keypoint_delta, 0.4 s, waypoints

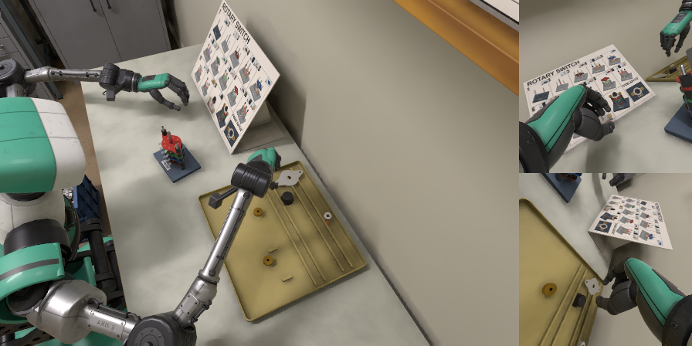R 49 697 473, 49 86 15, -29 1 96, 13, tips 15 27 125, 15 67 126, 6 43 74, -10 40 66, -21 39 59. L -236 728 778, 64 75 -16, -77 63 -14, 20, tips 15 -30 124, 21 -64 125, 4 -65 125, -12 -65 122, -27 -67 109. Base. Camera 806, 2 82 58, 100 -2 0

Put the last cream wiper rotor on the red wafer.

R650552440497503513485502518t500500500i500500500m500500500r500500500l500500500 L500500500497503500504497501t500500500i500500500m500500500r500500500 B500500500
